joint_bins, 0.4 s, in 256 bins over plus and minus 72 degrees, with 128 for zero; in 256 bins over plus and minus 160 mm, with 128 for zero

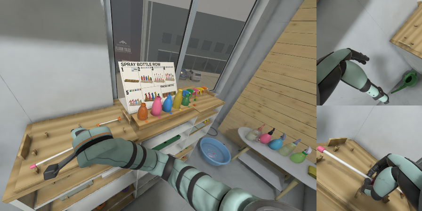R joints 64 15 -34 117 51 -121 95, 541 35 53, 25 23 -94, 95 13 28, 0, tips 14 30 90, 16 45 92, 5 36 57. L joints 34 112 34 103 150 -122 74, 410 374 335, 0 0 -100, -100 0 0, 81, tips 13 10 103, 18 -89 104, 3 -90 105. Torso joints 131. Base. Head -31 19. Camera 226 -47 415, 68 -49 -54, -50 -85 15

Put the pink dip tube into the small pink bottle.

133 152 137 140 140 135 93 0 128 128 128 128 128 128 128 128 128 128 128 128 128 128 128 128 255 128 128 128 128 128 128 128 128 128 128 128 128 128 128 128
